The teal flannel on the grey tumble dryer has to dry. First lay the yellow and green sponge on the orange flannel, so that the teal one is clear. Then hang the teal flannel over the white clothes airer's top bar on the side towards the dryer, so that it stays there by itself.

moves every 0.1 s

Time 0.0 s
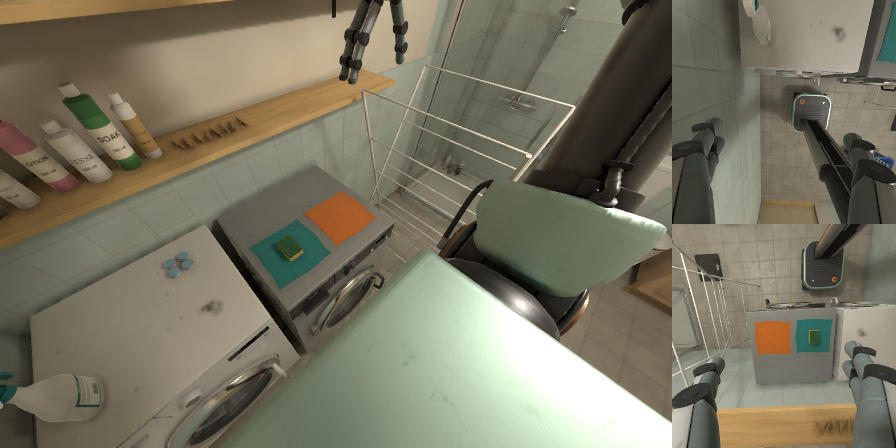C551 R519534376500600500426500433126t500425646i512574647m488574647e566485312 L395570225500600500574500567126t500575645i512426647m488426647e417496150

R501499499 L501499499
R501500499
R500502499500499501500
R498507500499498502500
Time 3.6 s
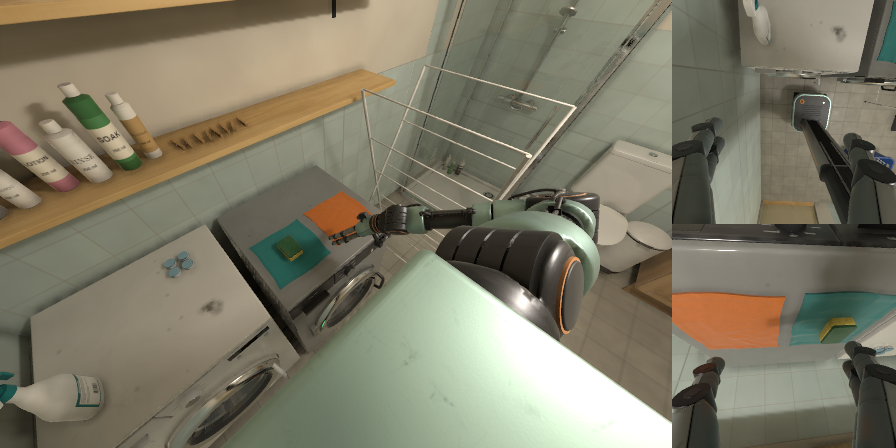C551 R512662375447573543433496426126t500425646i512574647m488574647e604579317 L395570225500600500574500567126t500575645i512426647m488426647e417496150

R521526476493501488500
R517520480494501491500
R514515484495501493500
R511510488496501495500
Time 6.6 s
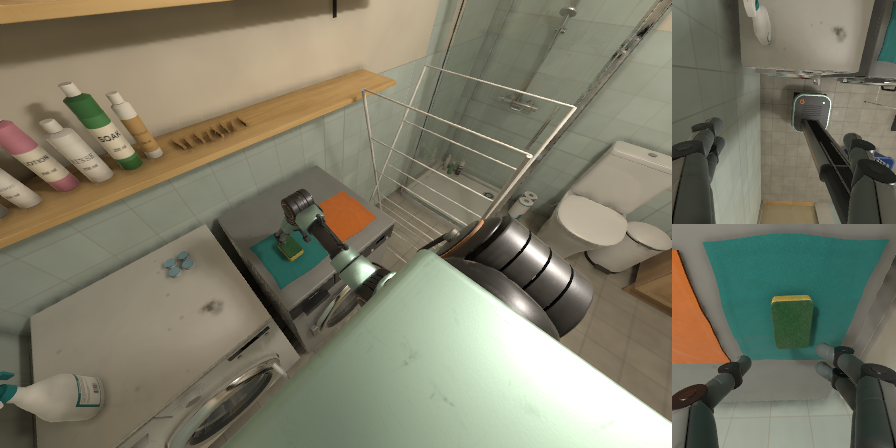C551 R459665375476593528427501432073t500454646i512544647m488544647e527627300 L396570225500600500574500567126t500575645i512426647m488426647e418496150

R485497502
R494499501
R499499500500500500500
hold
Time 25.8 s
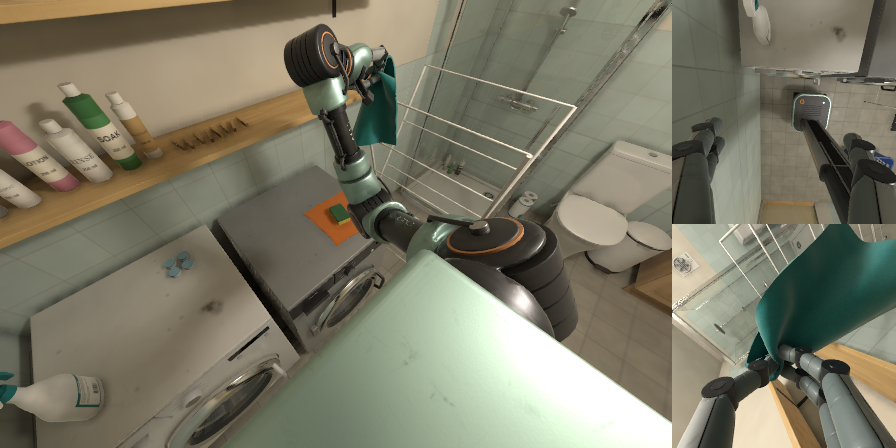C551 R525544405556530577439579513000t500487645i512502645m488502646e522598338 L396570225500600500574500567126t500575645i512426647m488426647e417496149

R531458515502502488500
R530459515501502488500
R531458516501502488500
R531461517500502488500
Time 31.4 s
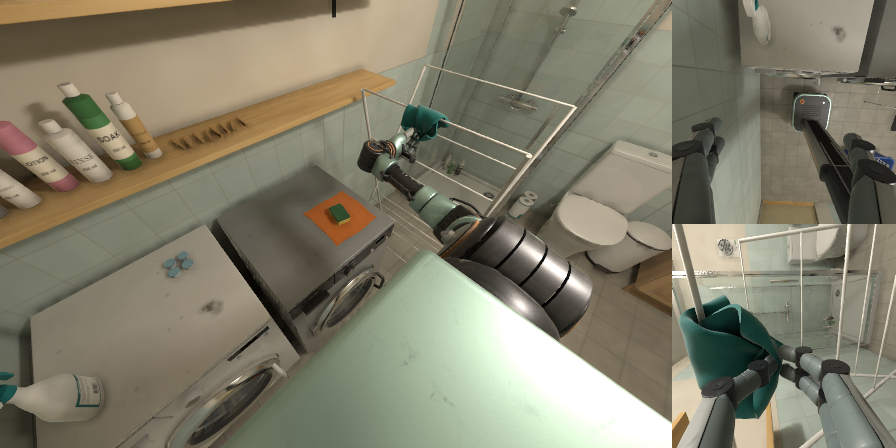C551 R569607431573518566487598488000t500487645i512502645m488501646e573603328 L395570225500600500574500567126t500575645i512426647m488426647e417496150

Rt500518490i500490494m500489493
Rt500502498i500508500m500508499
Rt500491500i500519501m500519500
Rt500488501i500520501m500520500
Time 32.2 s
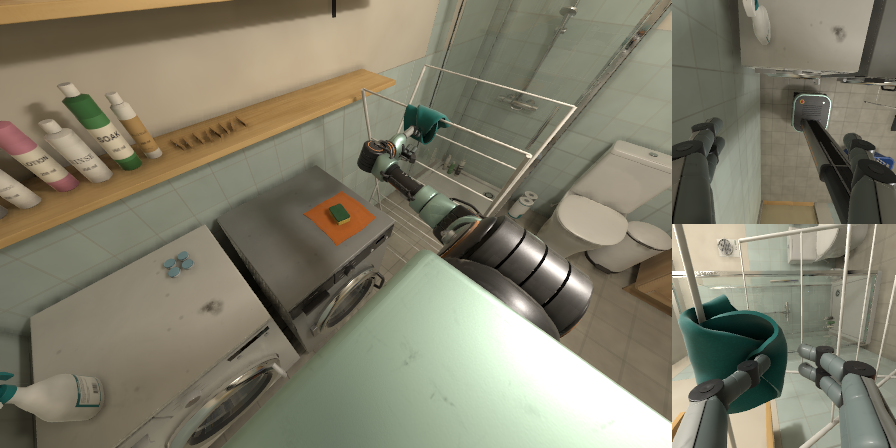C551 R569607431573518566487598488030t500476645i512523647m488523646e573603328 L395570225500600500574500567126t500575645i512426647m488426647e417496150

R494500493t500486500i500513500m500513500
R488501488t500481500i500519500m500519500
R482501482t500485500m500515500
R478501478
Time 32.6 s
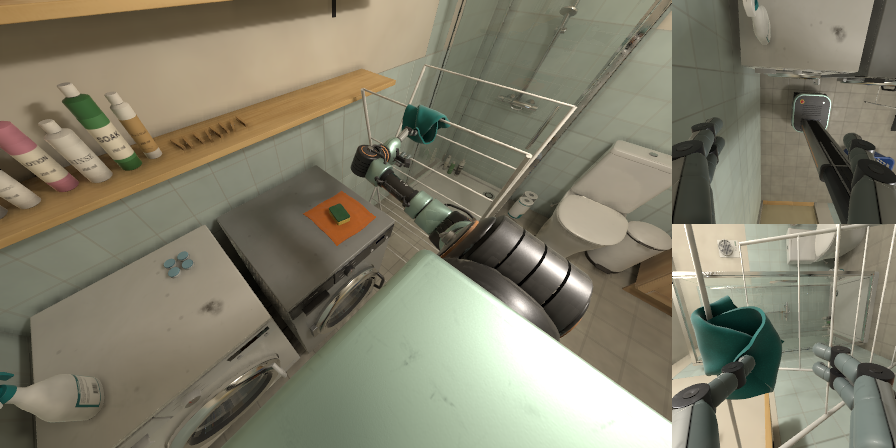C551 R563608425573518566487598488066t500458646i512541647m488541647e571606326 L395570225500600500574500567126t500575645i512426647m488426647e417496150

R477502477
R477503477
R479502478
R482502481
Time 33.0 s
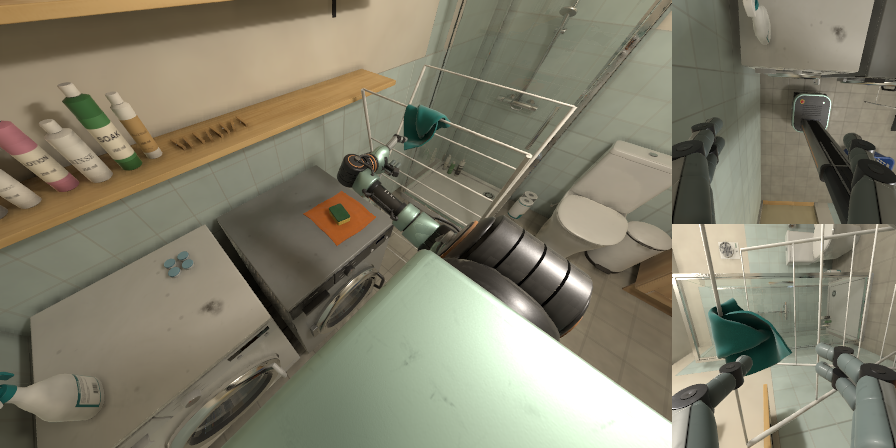C551 R553609416573518566486598488069t500456646i512542647m488543646e565613322 L395570225500600500574500567126t500575645i512426647m488426647e417496150

R487501487
R492501492
R497500495
hold
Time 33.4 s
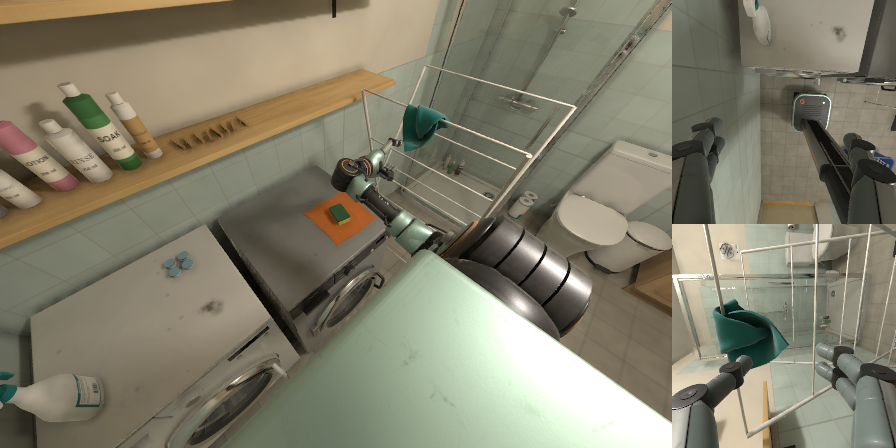C551 R550610413573518566487598488069t500456646i512542647m488543646e562616319 L395570225500600500574500567126t500575645i512426647m488426647e417496150

hold
hold
hold
hold
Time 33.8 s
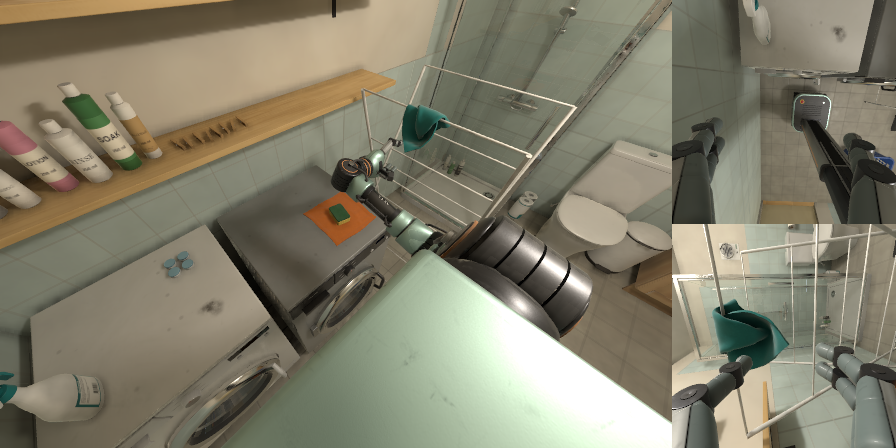C551 R550610413573518566487598488069t500456646i512542647m488543646e562616319 L395570225500600500574500567126t500575645i512426647m488426647e417496150

R501500500
hold
hold
hold
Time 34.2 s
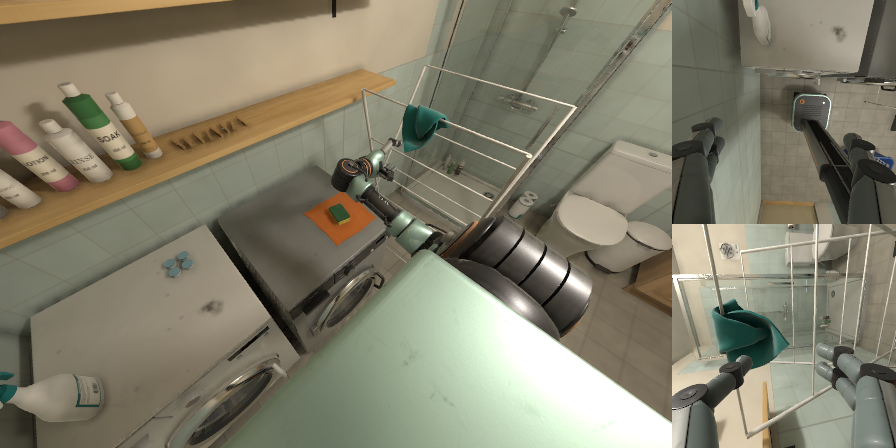C551 R550610413573518566487598488069t500456646i512542647m488543646e562616319 L395570225500600500574500567126t500575645i512426647m488426647e417496150

hold
hold
hold
hold
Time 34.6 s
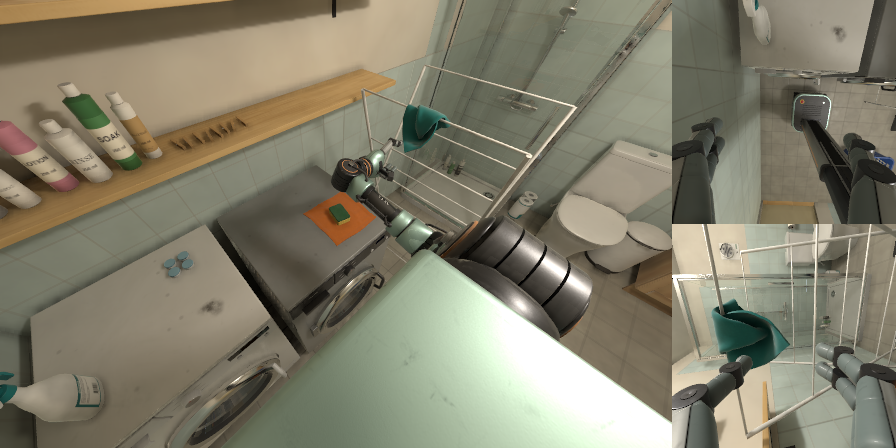C551 R550610413573518566487598488069t500456646i512542647m488543646e562616319 L395570225500600500574500567126t500575645i512426647m488426647e417496150

hold
hold
hold
hold
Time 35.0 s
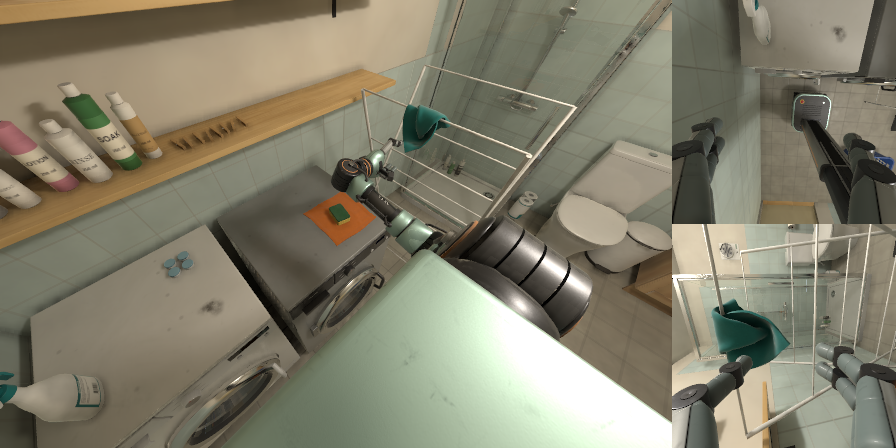C551 R550610413573518566487598488069t500456646i512542647m488543646e562616319 L395570225500600500574500567126t500575645i512426647m488426647e417496150

hold
hold
hold
hold
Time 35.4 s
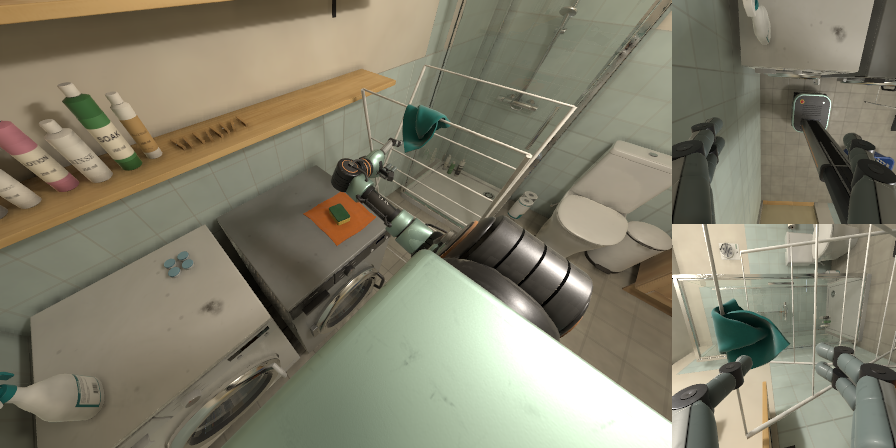C551 R550610413573518566487598488069t500456646i512542647m488543646e562616319 L395570225500600500574500567126t500575645i512426647m488426647e417496150

hold
hold
hold
hold
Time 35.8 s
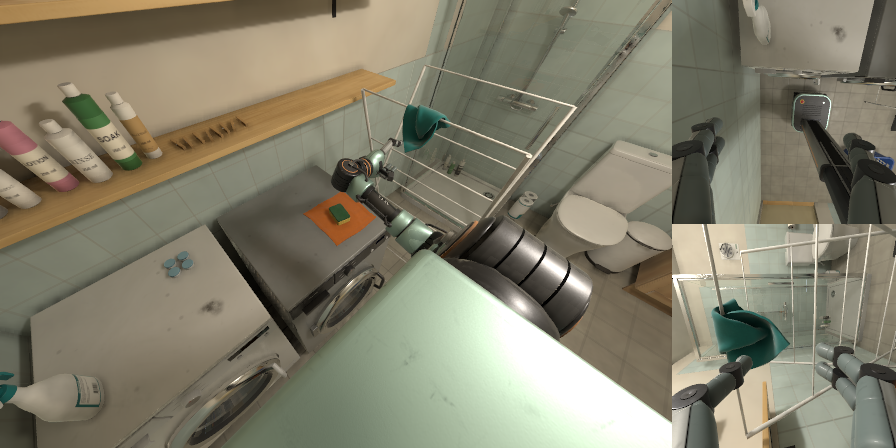C551 R550610413573518566487598488069t500456646i512542647m488543646e562616319 L395570225500600500574500567126t500575645i512426647m488426647e417496150

done
